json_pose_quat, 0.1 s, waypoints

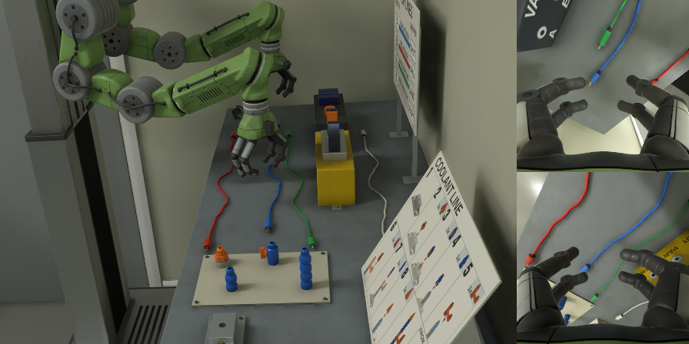R 466 -306 959, 0 1 -100, 73 68 0, 55, tips 18 -41 144, 18 30 132, -18 30 132, -18 -30 132. L 479 203 956, -1 1 -100, -80 -59 0, 54, tips 18 41 143, 18 -30 131, -18 -30 131, -18 30 131. Base. Camera 593 -1754 1649, -8 90 -43, 100 6 -8
{"right": {"position": [0.466, -0.306, 0.959], "rotation": [0.004, -0.399, -0.917, -0.004], "gripper": 0.055, "thumb": [0.018, -0.041, 0.144], "index": [0.018, 0.030, 0.132], "middle": [-0.018, 0.030, 0.132], "ring": [-0.018, -0.030, 0.132]}, "left": {"position": [0.479, 0.203, 0.956], "rotation": [0.001, -0.893, 0.451, 0.005], "gripper": 0.054, "thumb": [0.018, 0.041, 0.143], "index": [0.018, -0.030, 0.131], "middle": [-0.018, -0.030, 0.131], "ring": [-0.018, 0.030, 0.131]}, "base": [0.000, 0.000, 0.000]}

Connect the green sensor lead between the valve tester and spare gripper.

{"right": {"position": [0.489, -0.355, 0.949], "rotation": [0.001, -0.473, -0.881, -0.001], "gripper": 0.039, "thumb": [0.018, -0.030, 0.131], "index": [0.018, 0.023, 0.130], "middle": [-0.018, 0.023, 0.130], "ring": [-0.018, -0.023, 0.130]}, "left": {"position": [0.490, 0.174, 0.946], "rotation": [-0.002, -0.848, 0.531, 0.002], "gripper": 0.038, "thumb": [0.018, 0.029, 0.130], "index": [0.018, -0.024, 0.130], "middle": [-0.018, -0.024, 0.130], "ring": [-0.018, 0.024, 0.130]}}
